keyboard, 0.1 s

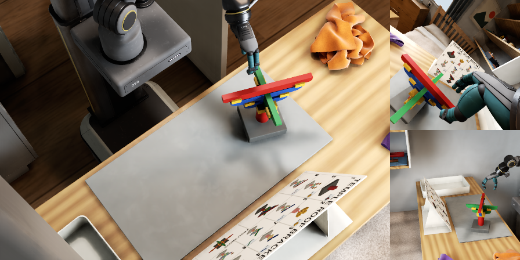R 102 1132 770, 0 100 -5, 30 -5 -95, 50, tips 13 8 104, 18 71 106, 3 71 105. Camera 2268, -3 89 45, 100 3 0

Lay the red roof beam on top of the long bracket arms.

esc
